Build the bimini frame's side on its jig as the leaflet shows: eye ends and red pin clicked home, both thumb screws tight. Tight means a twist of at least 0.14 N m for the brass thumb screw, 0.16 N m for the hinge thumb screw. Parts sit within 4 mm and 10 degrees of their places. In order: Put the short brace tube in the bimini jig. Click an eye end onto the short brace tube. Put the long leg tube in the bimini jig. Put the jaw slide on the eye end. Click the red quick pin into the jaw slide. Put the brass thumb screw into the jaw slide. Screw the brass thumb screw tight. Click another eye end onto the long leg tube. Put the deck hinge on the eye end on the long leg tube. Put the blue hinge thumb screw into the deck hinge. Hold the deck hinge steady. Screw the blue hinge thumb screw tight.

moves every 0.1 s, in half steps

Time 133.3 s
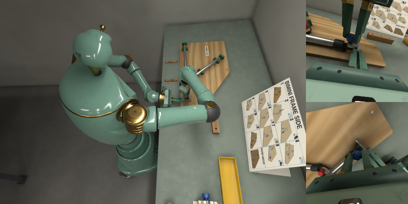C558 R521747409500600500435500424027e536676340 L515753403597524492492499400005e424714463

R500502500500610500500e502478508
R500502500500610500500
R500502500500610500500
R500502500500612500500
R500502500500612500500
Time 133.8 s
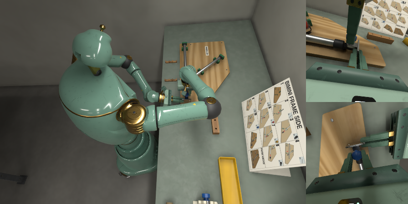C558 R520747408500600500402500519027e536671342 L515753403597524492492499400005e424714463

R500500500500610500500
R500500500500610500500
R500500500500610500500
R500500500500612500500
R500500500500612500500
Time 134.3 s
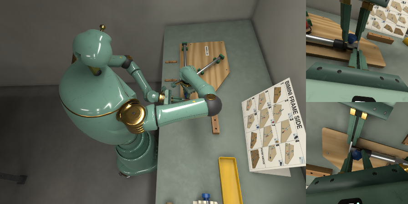C558 R520747409499600500467500594027e536666343 L515753403597524492492499400005e424714463

R500500500500610500500
R500500500500602500500
R500500500500564500500
R500500500500524500500
hold
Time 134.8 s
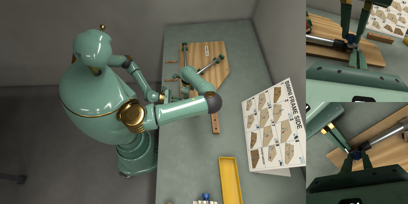C558 R520747409499600500536500593027e536663344 L515753403597524492492499400005e424714463

hold
R500500500500498500514
R500500500500500500513
R500500500500500500500
hold
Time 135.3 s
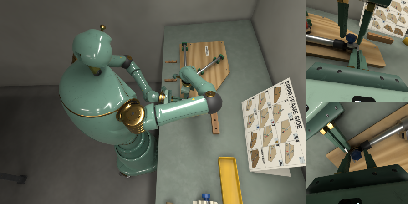C558 R520747409499600500536500593040e536663344 L515753403597524492492499400005e424714463

R498498500500492500500
R498498500500452500500
R500500500500408500500
R500500498500388500500
R500500500500384500500
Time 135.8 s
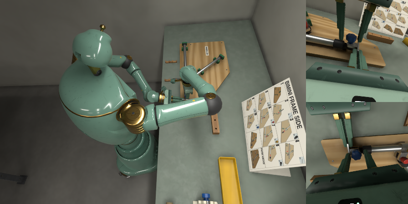C558 R520747409499600500480500598040e536666343 L515753403597524492492499400005e424714463

R498500500500384500500
R500498500500386500500
R500498498500386500500
R500500498500384500500
R498500498500384500500
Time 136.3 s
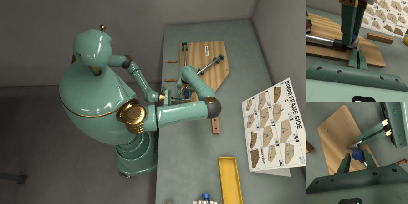C558 R521747409500600499404500527040e536671342 L515753403597524492492499400005e424714463

R498500500500384500500
R500498500500384498500
R500500500500386498500
R500500500500384500500
R498500500500384500500
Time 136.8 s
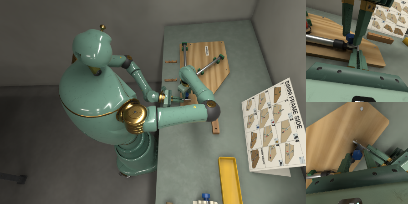C558 R521747409501600499432500427040e536676340 L515753403597524492492499400005e424714463

R498498500500386500500
R498500500500386500500
R500500500500384500500
R500500500500384500500e500508496
R500498500500384500500
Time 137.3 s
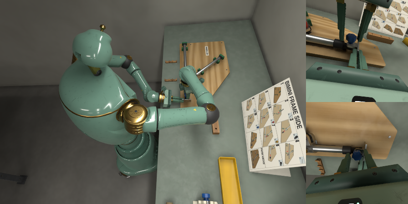C558 R521747409500600500533500406040e535679339 L515753403597524492492499400005e424714463

R498498500500384500500
R498498500502386500500
R500498500502386500500
R500500500500384500500
R500500500500392500460
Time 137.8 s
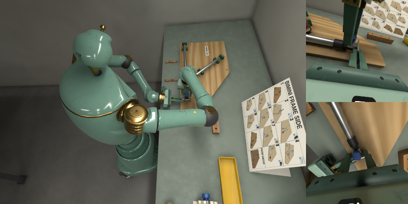C558 R521747409500600501599500486040e535683338 L515753403597524492492499400005e424714463

R498500500500434500500
R500498498500476500500
hold
R500498498500508500500
R500498500500548500500
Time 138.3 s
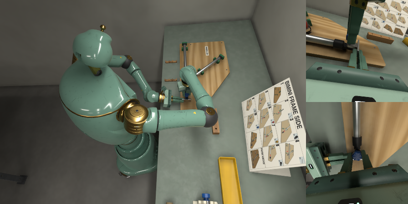C558 R520747409499600501599500514027e534684338 L515753403597524492492500400005e424714463

R500498500500588500500
R500498500500606500500
R498498500500608500500
R498498498500608500500
R498498498500608500500
